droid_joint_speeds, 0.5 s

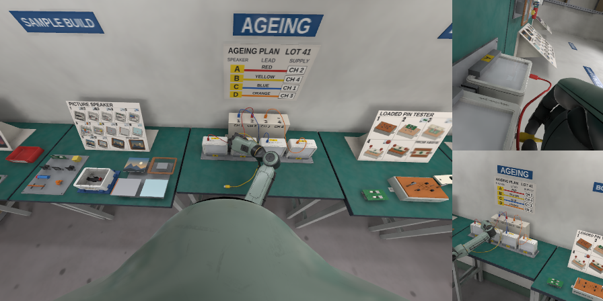R joints 29 8 101 72 -75 -136, 660 -76 914, 93 5 -37, 1 99 16, 0, tips 20 43 127, 24 68 131, 8 54 76, -14 51 67. Torso joints 605. Base. Camera 102 -1 1575, 58 -1 -81, -2 -100 0

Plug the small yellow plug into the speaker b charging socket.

[0.01, 0.00, 0.00, 0.00, 0.00, 0.01, 1.00, 0.000, 0.000, 0.000, 0.000, 0.000, 0.000, 0.000, 0.000, 0.000, 0.000, 0.000, 0.000, 0.000, 0.000, 0.000, 0.000]
